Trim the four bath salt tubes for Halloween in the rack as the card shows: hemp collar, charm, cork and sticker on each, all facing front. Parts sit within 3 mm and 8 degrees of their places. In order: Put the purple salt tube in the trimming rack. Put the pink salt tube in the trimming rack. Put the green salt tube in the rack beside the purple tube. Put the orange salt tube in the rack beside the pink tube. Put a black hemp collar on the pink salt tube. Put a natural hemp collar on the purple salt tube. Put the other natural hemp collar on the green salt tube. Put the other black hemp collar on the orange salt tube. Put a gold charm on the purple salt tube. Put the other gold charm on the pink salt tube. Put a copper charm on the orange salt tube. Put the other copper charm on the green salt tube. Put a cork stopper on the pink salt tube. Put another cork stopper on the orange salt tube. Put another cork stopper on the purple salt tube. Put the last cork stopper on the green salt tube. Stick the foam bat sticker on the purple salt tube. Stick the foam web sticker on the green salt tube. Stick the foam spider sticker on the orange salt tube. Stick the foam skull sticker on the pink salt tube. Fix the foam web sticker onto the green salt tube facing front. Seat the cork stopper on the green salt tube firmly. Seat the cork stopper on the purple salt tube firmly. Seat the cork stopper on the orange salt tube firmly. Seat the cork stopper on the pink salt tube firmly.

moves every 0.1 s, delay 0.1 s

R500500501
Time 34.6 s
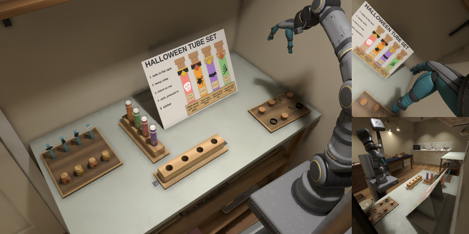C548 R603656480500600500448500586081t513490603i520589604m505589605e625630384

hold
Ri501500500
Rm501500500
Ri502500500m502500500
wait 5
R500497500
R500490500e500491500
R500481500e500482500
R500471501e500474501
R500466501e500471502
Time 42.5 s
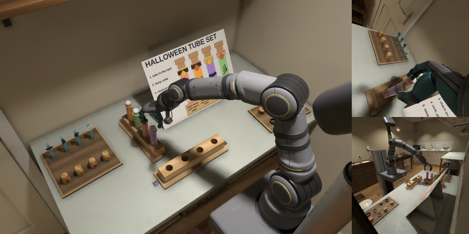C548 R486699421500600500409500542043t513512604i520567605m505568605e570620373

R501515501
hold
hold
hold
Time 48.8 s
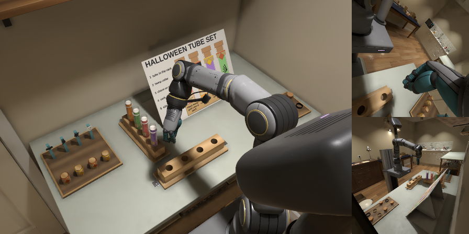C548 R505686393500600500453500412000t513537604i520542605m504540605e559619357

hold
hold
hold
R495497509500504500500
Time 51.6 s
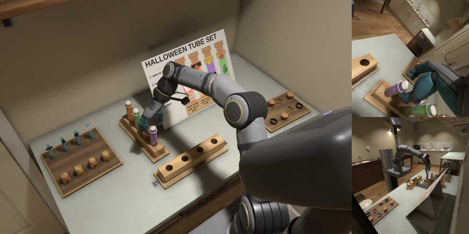C548 R487704421500600500419500442044t513511604i520567606m505568605e552637379

hold
hold
Rt500503500i500497500m500497500
Rt500506500i500495500m500495500
Ri500495500m500495500
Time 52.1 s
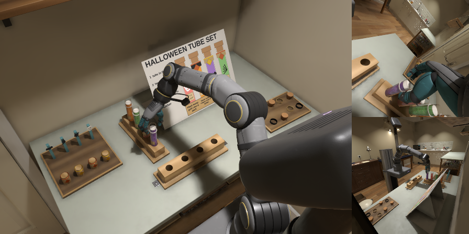C548 R487705421500600500419500442043t513512604i520567606m505567605e552637379

Rt500505500i500494500m500495500
Rt500504500i500494500m500495500
Rt500503500i500494500m500495500
Rt500503500i500494500m500495500
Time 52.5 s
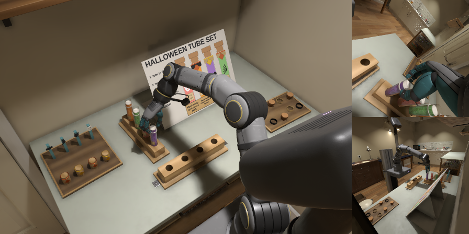C548 R487704421500600500419500442029t513518604i520559606m505560605e552637379

Rt500503500i500494500m500495500
Rt500504500i500494500m500495500
Rt500504500i500494500m500495500
Rt500499500i500499500m500495500
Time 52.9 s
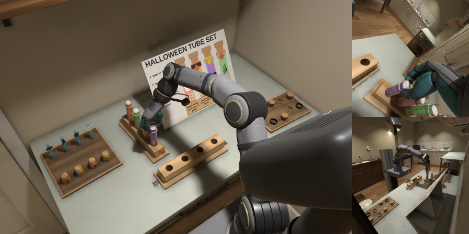C548 R487704421500600500419500442022t513520604i520554606m505555605e552637379

Rt500503499i500497499m500499499
Rt501509498i499496498m500498498
Rt501513497i499495498m500497498
hold
Ri499494498m500495498
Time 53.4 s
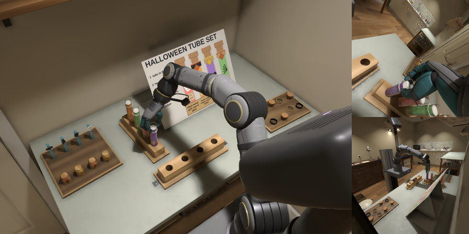C548 R487705421500600500419500442019t513521604i520552605m505554605e552637379

hold
R500499500t501511497
R500497500
R500495500t501512497i499493498
R500491500m500494498
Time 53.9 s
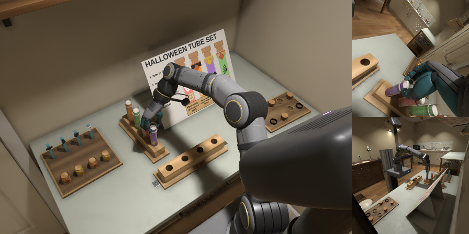C548 R487704421500600500419500442018t513522604i520552605m505554605e552637379

R500487499
R500481499
R500476499
R501471500
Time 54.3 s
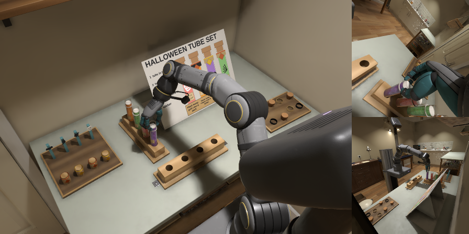C548 R487701421500600500419500442018t513522604i521551605m505553605e552636378

R501469499
R501476500
hold
R500493500
